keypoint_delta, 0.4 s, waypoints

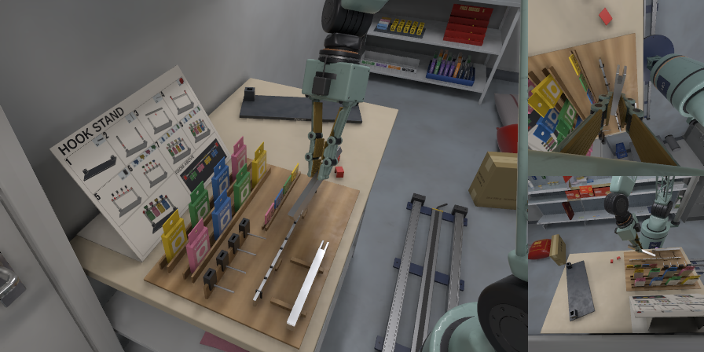R 136 549 680, -12 91 -41, 73 -20 -66, 15. Base. Camera 1529, 1 64 76, 100 -1 0

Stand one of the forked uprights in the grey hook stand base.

R509461619584514554558514551 B500500500
